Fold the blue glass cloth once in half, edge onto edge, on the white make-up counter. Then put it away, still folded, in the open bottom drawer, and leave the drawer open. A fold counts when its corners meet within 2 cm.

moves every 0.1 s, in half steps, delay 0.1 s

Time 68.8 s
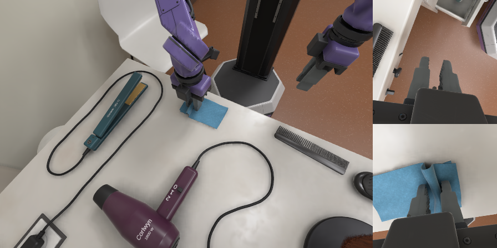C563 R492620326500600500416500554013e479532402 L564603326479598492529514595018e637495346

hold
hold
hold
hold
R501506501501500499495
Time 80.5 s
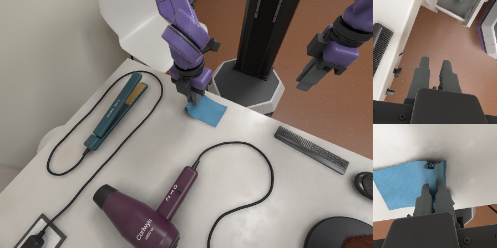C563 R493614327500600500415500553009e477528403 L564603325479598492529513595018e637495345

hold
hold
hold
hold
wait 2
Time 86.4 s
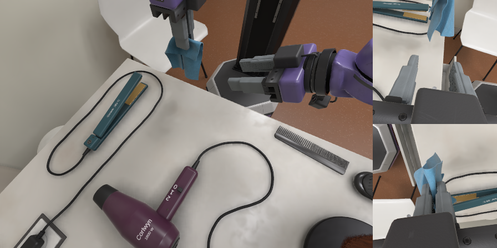C563 R491568332500600500447500415009e467514412 L518578317425547547553500585046e628527332

hold
hold
hold
hold
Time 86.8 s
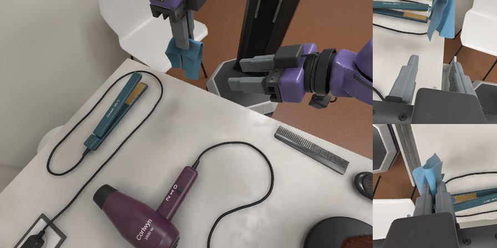C563 R491568332500600500447500415009e467514412 L518578317425547547553500585046e628527332

hold
hold
hold
hold
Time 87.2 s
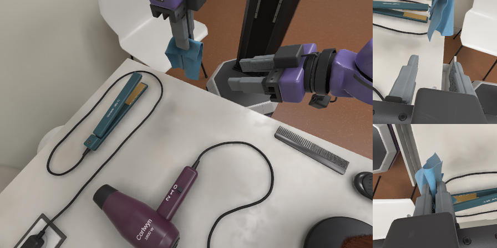C563 R491568332500600500447500415009e467514412 L518578317425547547553500585046e628527332

hold
hold
hold
hold
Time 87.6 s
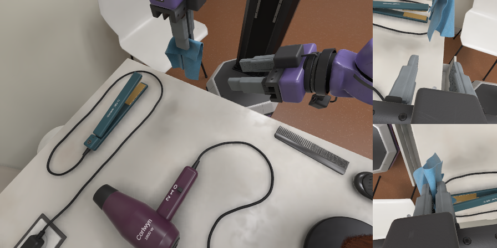C563 R491568332500600500447500415009e467514412 L518578317425547547553500585046e628527332

hold
hold
hold
L499500501501500501496
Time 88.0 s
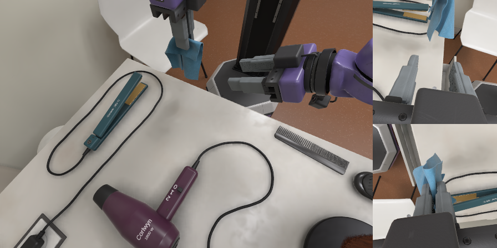C563 R491568332500600500447500415009e467514412 L518578317425547547553500585046e628527332

L483508505504500507500
L465518512508500514492
L442528521515500524500
L428536529519500531496
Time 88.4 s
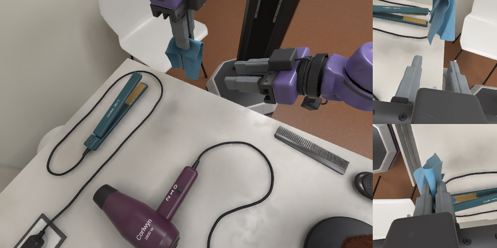C563 R492568332500600500447500415009e467514412 L514580318423542548553500585037e627529331

L420538530521500533500
L420536533518498530500
L429526533512498521500
L439520532508498514500
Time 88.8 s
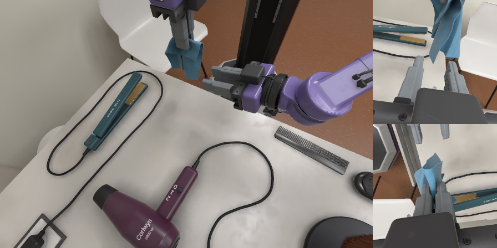C563 R491568332500600500447500415009e467514412 L501586323418522552553500585033e617541330

L449512531
L457510525
L472504517
L486502508
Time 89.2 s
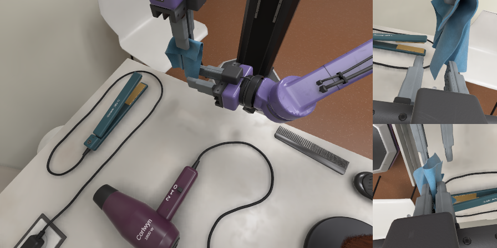C563 R491568332500600500447500415009e467514412 L493588328417517552553500585033e610547331

hold
L500500503500500500483
hold
L500500500
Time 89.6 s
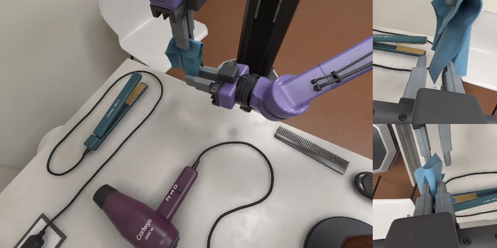C563 R491568332500600500447500415009e467514412 L492588329416517552553500585016e609547331

hold
L500500500500500500484
hold
hold
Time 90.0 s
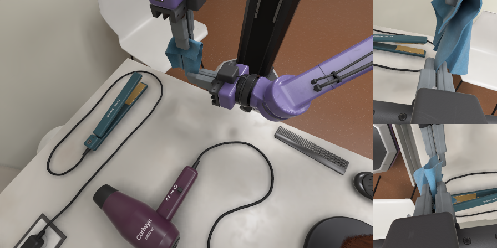C563 R491568332500600500447500415009e467514412 L492588329416517552553500585005e609547331

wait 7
L509494494496500493500
L517488489490500484500
L530478482483500474500
L540474478479500467500
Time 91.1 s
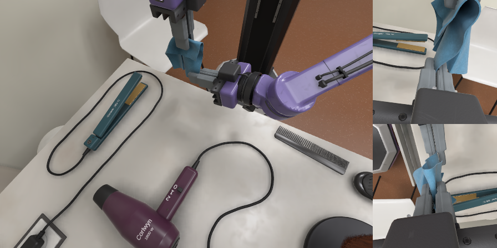C563 R491568332500600501447500415009e467514412 L493587328417523551553500585005e610545331

L544468476476500462500
L546466475475500460500
L540462478474502459500
L537460481474502459500
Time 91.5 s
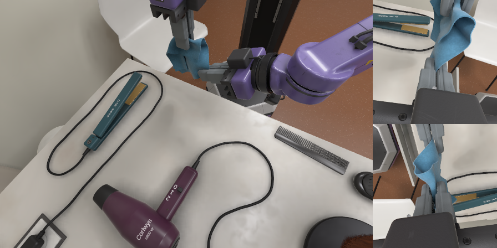C563 R491568332500600501447500415009e467514412 L500582324424546547552500585005e614530330

L531456483475502457500
L528452486475500457500
L524448488475500457500
L523446489474500459500
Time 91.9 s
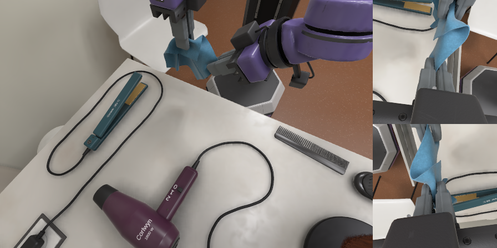C563 R491568332500600501447500415008e467514412 L506575321438568539553500585005e613514333

L520446489474500459500
L518448490475500460500
R500500500499500499495 L516456490479500467500e467448532
L511466494483500474500
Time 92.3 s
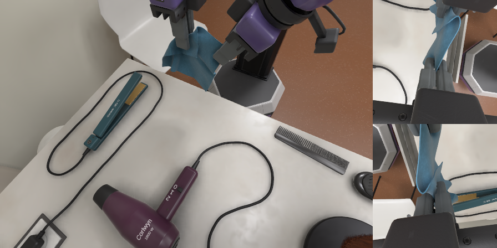C563 R492568332500600500447500415006e467514412 L509565319458587526553500585005e606497341

L507480496490500484500
L506490497
hold
hold
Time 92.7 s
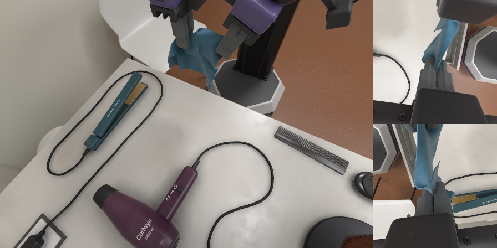C563 R492568332501600500447500415006e467514412 L510563319464591522553500585005e604494343

hold
L500498500
hold
hold
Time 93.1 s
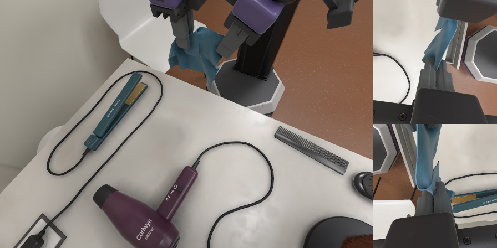C563 R492568332501600500447500415006e467514412 L510562319464591522553500585005e604494343

hold
hold
hold
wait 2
R499500501501500501512
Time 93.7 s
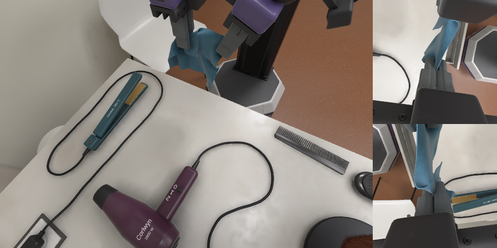C563 R492568332501600500447500415006e467514412 L510562319464591522553500585005e603494343

hold
hold
hold
R500500500500500500517
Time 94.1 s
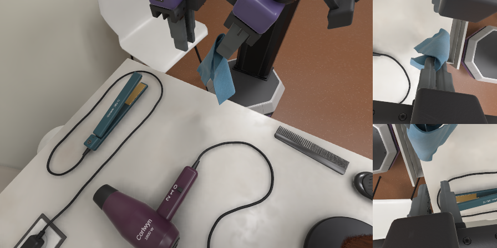C563 R491568332500600500447500415018e467514412 L511562318464591522553500585005e604494343

hold
hold
hold
hold
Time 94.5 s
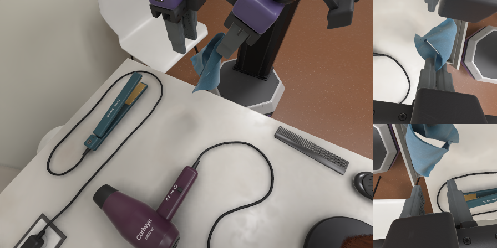C563 R491568332500600500447500415035e467514412 L510562318464591522553500585005e604494343

hold
R497498503499500499500
R490490507494500491500
R480480514489500483500 L499498501499500499500
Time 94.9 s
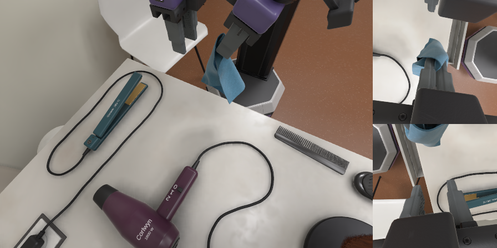C563 R491568332500600500447500415035e467514412 L510562318464591522553500585005e604494343

R470474518483500474500 L497492503496500493500
R466478522479500467500e429524561 L494484506492500486500
R469490519476500462500e427542566 L491480506488500479500
R474502517476500459500 L491478506485500476500
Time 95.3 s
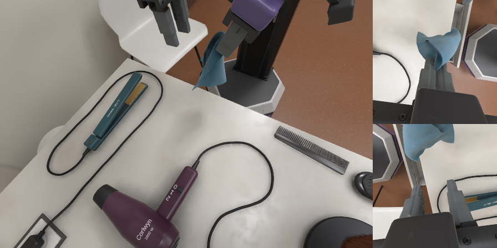C563 R487564335515598490447500415035e455517423 L510561319468593520553500585005e600492345

R479514512476500459500 L491478506483500474500
R483522508475500460500 L491476506485500476500
R487526507475500460500 L493478504486500477500
R487528507475500460500 L493482504489500483500
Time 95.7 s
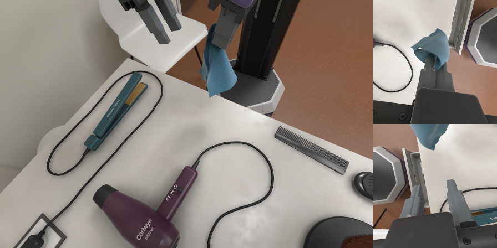C563 R484566337535591479447500415035e448524431 L509558320480597512553500585005e594489349

R487528507475500460500 L497488503492500489500
R486530506475500460500 L499494501
R487530507475500460500e483570545
R487530507475500460500
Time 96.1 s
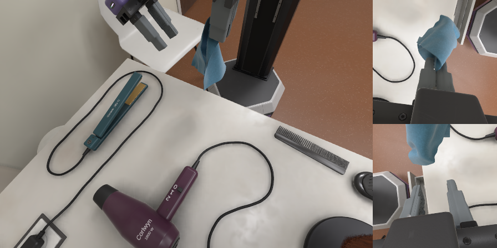C563 R481571338557575465447500415035e442537442 L508555320488599507553500585005e589488352

R487530507476500462500
R489528506478500463500
R490522504482500470500
R491516503486502477500
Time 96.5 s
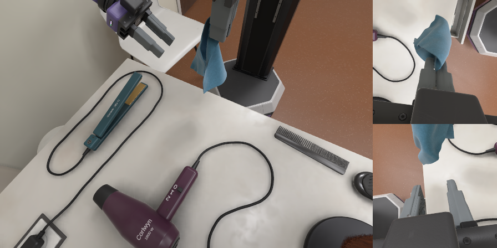C563 R479576339570557457448500415035e441545447 L508555320488599507553500585005e589488352

R496508501492502486500
hold
hold
hold
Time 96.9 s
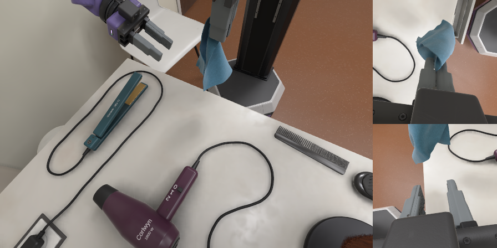C563 R478578339575547453447500415035e441550449 L508555320488599507553500585005e589488352

hold
hold
L500500500
hold
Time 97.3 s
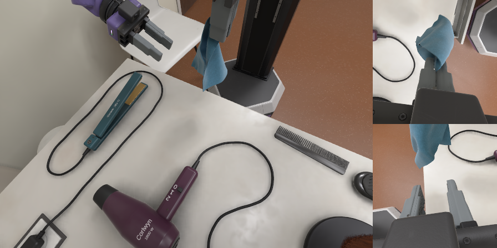C563 R478578339575547453447500415035e441550449 L508555320488599507553500585005e589488352

hold
hold
hold
hold
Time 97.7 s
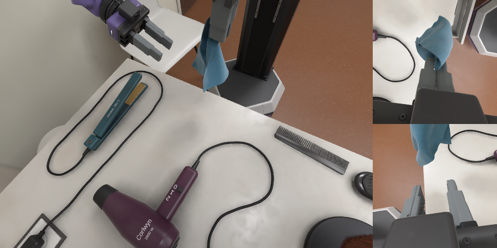C563 R478578339575547453447500415035e441550449 L508555320488599507553500585005e589488352

hold
hold
hold
hold
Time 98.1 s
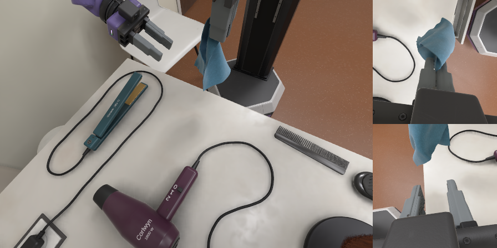C563 R478578339575547453447500415035e441550449 L508555320488599507553500585005e589488352

hold
hold
hold
hold
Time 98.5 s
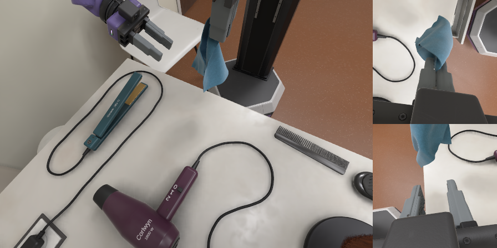C563 R478578339575547453447500415035e441550449 L508555320488599507553500585005e589488352

hold
hold
hold
hold
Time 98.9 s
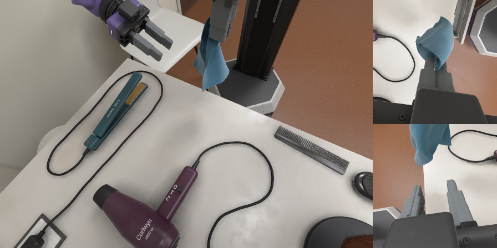C563 R478578339575547453447500415035e441550449 L508555320488599507553500585005e589488352

hold
hold
hold
hold
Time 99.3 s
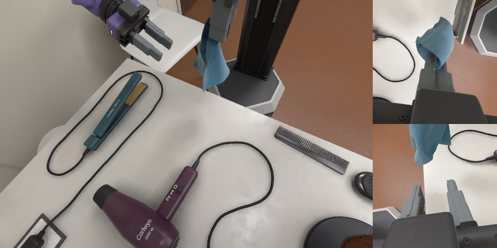C563 R478578339575547453447500415035e441550449 L508555320488599507553500585005e589488352

hold
hold
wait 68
R504506496496500496500 L500500500501510501500
R509510489493500490497 L501500501501520501500
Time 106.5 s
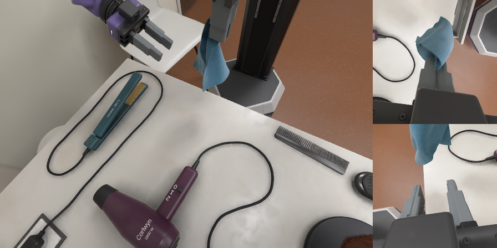C563 R478578339575547453447500415035e441550449 L508555320488599507553500585005e589488352

R513514485490500484500 L501500501500532500500
R513516482490500482500 L501500501500540500500
R513516485489500483500 L501500501500546500500
R511514486490500484500 L501500501500548500500
